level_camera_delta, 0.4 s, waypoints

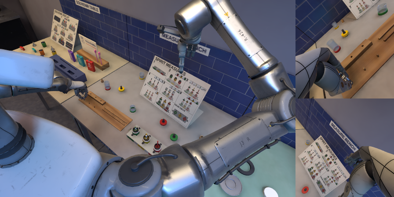R 143 392 590, 0 100 0, 35 0 93, 104, tips 9 -10 133, 25 112 135, 7 113 135, -11 113 131. L -438 856 845, 0 100 0, -77 -1 -63, 1, tips 16 -37 134, 18 -62 136, 7 -47 79, -11 -44 70. Base. Camera 892, 0 72 70, 100 -1 0

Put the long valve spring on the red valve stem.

R500500500500500500500t500500500 L500487500500500500499t501495499i501504499m500500498r500500498 B500500500
